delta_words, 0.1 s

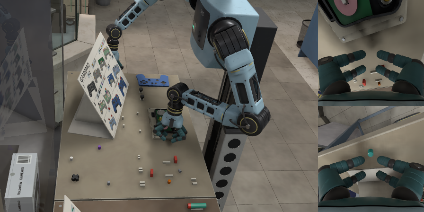R -126 1053 1687, -5 97 -24, 98 0 -20, 22, tips 19 -19 109, 19 19 109, -19 19 109, -19 -19 109. L 167 1037 1208, -3 99 -13, 98 1 -20, 19, tips 19 18 108, 19 -17 108, -19 -18 108, -19 18 109. Base. Camera 1069, 7 58 81, 99 -12 0

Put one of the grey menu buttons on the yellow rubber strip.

R right 0 open 1t500500500i500500500m500500500r500501501 L right 11 down 2 near 36 tipaway 4 ccw 12 tipright 1 open 1t500500501i500499501m500500501r500501501
